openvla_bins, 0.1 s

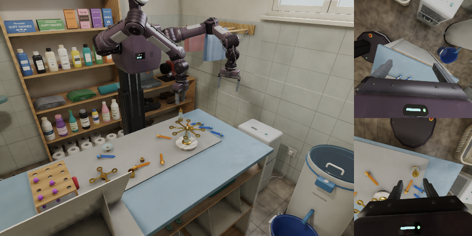R 20 -106 1300, -2 87 49, 56 -40 73, 54. L 325 -194 1360, -1 87 49, 85 27 -46, 110. Base. Camera 1521, 1 -87 -49

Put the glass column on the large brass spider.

128 130 131 128 118 123 126 128 128 128 128 128 128 255 128 128 128
